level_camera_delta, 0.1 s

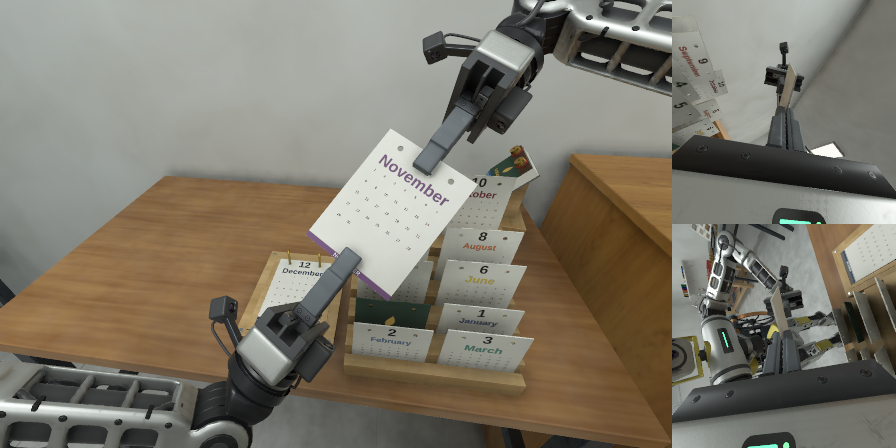R 96 145 301, -62 60 -51, 16 73 66, 1. L 13 224 234, 62 -60 51, -16 -73 -66, 1. Base. Head -21 37. Camera 475, 0 60 80, 100 0 0

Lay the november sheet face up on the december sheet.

R500500500500500500517 L500500500500500500499 B500500500 E501500
